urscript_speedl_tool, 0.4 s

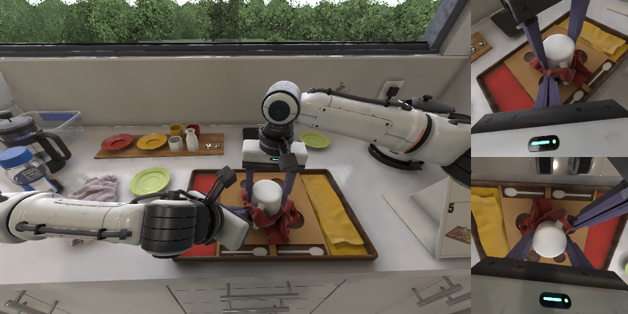R 81 387 309, 0 100 0, -99 0 10, 77. L 19 405 274, 40 73 56, 81 0 -58, 2. Base. Head -3 39. Camera 465, 0 63 78, 100 0 0

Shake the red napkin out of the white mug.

speedl(in_tool([-0.001, -0.001, 0.003, 0.00, 0.00, 0.00]), a=5) # right
rq_move(122) # right
speedl(in_tool([-0.011, 0.008, -0.002, 0.00, 0.00, 0.00]), a=5) # left
rq_move(255) # left
set_base([0.000, 0.000, 0.000])
set_head([0.00, 0.00])
